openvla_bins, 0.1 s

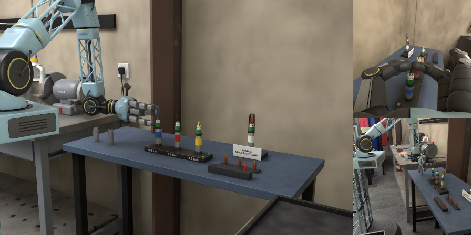R -75 -24 1497, 97 10 -24, -25 18 -95, 0, tips 0 -14 157, 30 96 176, 0 9 159, -30 95 177. Camera 449, 0 -98 -20

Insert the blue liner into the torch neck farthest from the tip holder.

128 130 128 128 128 128 0 128 128 128 128 128 128 128 128 128 128 128 128
